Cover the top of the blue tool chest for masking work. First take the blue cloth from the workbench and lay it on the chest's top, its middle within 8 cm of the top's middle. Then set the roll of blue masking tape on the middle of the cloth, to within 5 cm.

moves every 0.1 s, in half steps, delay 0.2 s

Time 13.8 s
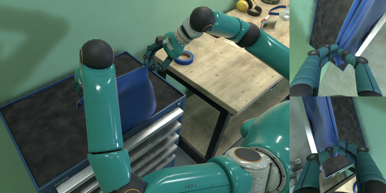C545 R500624415434575509463458583000t500494641i512508645m488507644e593614446 L453624375468588536579545458000t500505643i512493645m488491647e488620297

R458556557505502510500 L457554554486496503500t500487493i500511495m500514493e488506558
R455556560503502508500e501536513 L453556555491498501500t500489495i500509496m500513495
R454562562505502504500i500480489 L452560556t500486493i500511495m500515493
R454554563506502502500 L451556558497500501500t500483490i500514493m500518491
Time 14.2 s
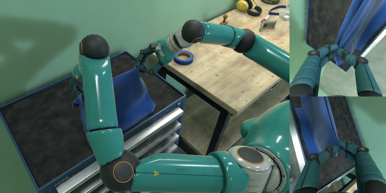C545 R492635425428569512467452582000t500495641i512508645m488507644e594623451 L444635386466591522580541455000t500506643i512493645m488490647e484622312

R452562563506502500500 L450560558t500480489i500516492m500520490
R451560565506504500500 L450560558t500478486i500518490m500522488
R452560563506504500500 L450560556504500501500t500475484i500521489m500524487
R454560562506502500500 L453558555
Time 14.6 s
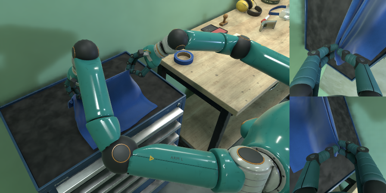C545 R481647438428568515469449580000t500495641i512508645m488507644e592630450 L434647398466592520580539454000t500506643i512493646m488491647e482627325

R458558559506502500500 L454556551
R464554553 L461552545502500501500i500520489
R470548544504502500500 L468546537
R475546537 L474544528502500501500
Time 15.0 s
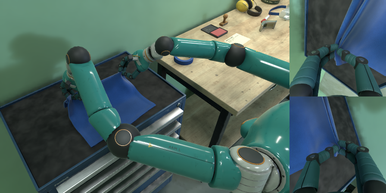C545 R472660449428567519470446579000t500495641i512508645m488507644e587635445 L424660410466592521580540455000t500505643i512493645m488491647e483631338

R479544531504502500500 L479544522
R490546520502502501500t500521488 L489542513t500480489i500516492m500520490
R501540509 L499536502t500486493i500512495m500516493
R505526504 L503522499t500489495i500509496m500513494
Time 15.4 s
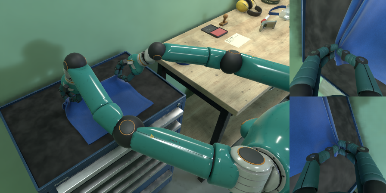C545 R467669455429567521470444578000t500495641i512508645m488507644e582639438 L419669416467592522580540455000t500505643i512493645m488491647e486634348

Rt500521487i500479489 L501508498
Lt500485492i500512494m500516492
Lt500482490i500514493m500518491
Li500515492m500519490
R500498504t500513493i500486493m500488494 L498498499t500489494i500509495m500513494
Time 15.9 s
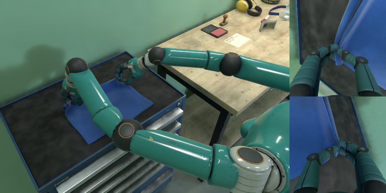C545 R467673456429567521471444578000t500495642i512509646m488508645e583642438 L419673416466591522580540455000t500506643i512493646m488490647e485637347

R499496504t500499500i500497498m500499499 L497496501t500499499i500501499m500504498
R499494504t500483504i500513501m500514502 L497496503t500516502i500487501m500489500
R499494504t500488504i500507501m500508502 L497496503t500509502i500494501m500496499
R497494503t500480503i500516501m500516502 L499494504t500517502i500486501m500488499
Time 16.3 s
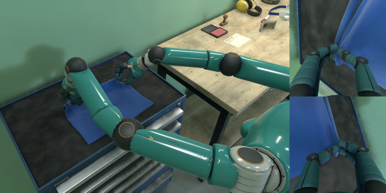C545 R467673456429567521471444578000t500493642i512509646m488509645e582642438 L419673416466592522580540455000t500507643i512492646m488490647e486637347

R496496500t500494501i500505501m500505501 L499494504t500505501i500495500m500496500
R497496501t500489500i500511500m500511500 L499494504t500511500i500489500m500489500
R500492500t500498500i500503500m500503500 L499492504t500503500i500496500m500496501
R508478501t500490500i500511500m500511500 L497476497t500510500i500490500m500490500
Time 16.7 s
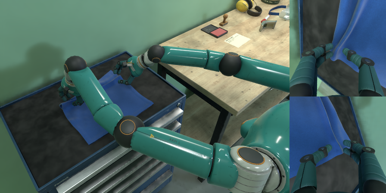C545 R466672457429567521471444578028t500476646i512522647m488522647e582641437 L418672417466591522580540455024t500521646i512481647m488481646e486636349

R521462502t500498500i500503500m500503500e521480534 L497458492t500503500i500496500m500496500
R536444506498502499500t500490500i500511500m500511500 L496442483503494497500t500507500i500492500m500492500
R551438512496506500500t500497500i500503500m500503500 L494440476506488496500t500503500i500497500m500497500
R566448530490514503500t500490500i500510500m500511500 L492450471507484494500t500504500i500495500m500496500
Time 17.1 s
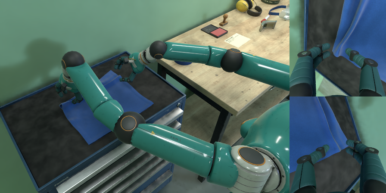C545 R469666457429567521471444578043t500469646i512529647m488529647e584639440 L418665416466592522580540456039t500529646i512473647m488472647e487633350

R577464550485522505500t500497500i500503500m500503500 L493464469509480493500
R581480562483526506500t500490500i500510500m500510500 L495474470510476491500t500502500i500498500m500498500
R581492568481528505500t500497500i500503500m500503500e568506561 L495480470512476492500i500499500m500498500
R578500569479530505500t500490500i500511500m500511500e568508552 L495482470512478492500
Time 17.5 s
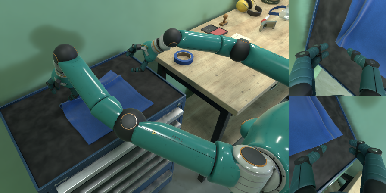C545 R484656465430567525483450585058t500462646i512537647m488537647e595636454 L416656409468592524587538469048t500533646i512468647m488468647e487627348

R576504569478532506500t500497500i500504500m500504500e565512547 L493484469510476491500m500499500
R576508569480530507500t500489500i500511500m500511500e563516542 L494484472510476491500
R577512571481530505500t500496499i500504499m500504499e565518536 L494486472510478491500
R576514570481530505500t500489499i500511499m500511499e566516530 L495486470512478492500
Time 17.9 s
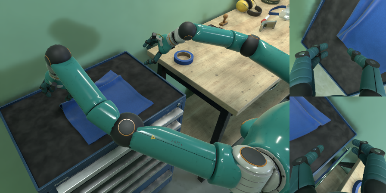C545 R501656479432567530505463593074t500454646i512545647m488545647e610638466 L415652403470592525593534488049t500533646i512468647m488467647e485626343

R576518569481528505500t500496500i500504500m500504500e566518528 L495488470511476494500
R576522569483526506500t500489500i500511500m500511500e568518524 L495488470509476493500
R576528569483526506500t500499500i500501500m500501500 L495490470510478491500
R574530568483526506500t500492500i500508500m500508500 L494488472512478492500
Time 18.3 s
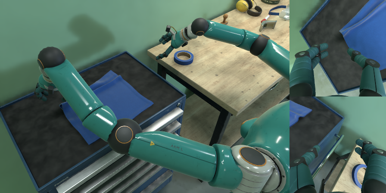C545 R518659494436568535527477594092t500445646i512554647m488554647e624642473 L414649397470591528595529507049t500533646i512467647m488467647e484625338

R575540566485524505500t500498500i500502500m500501500 L495492470510476491500
R572542563488520504500t500490500i500510500m500510500 L496490473510476491500
R570546562488518504500t500498500i500502500m500502500e562516507 L496488473510478491500
R566546556488518504500t500491500i500510500m500510500 L494488472512478492500
